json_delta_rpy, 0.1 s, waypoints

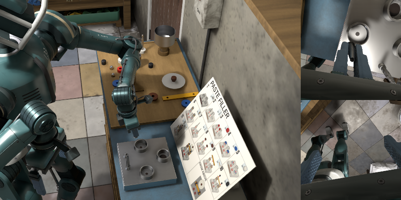R 310 -279 389, 0 0 -100, 0 -100 0, 110. L 397 129 122, 17 12 -98, 53 -84 -1, 11. Base. Camera 695 -754 1227, -19 68 -71, 95 30 3

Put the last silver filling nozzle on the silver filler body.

{"right": {"position": {"x": -0.3, "y": 0.4, "z": -0.3}}, "left": {"position": {"x": -15.8, "y": -60.3, "z": -16.7}, "rotation": {"roll": 0.0, "pitch": 0.0, "yaw": -3.5}, "grip": 0.00}, "base": {"forward": 0.6, "left": 0.4, "turn_left": 0.0}}
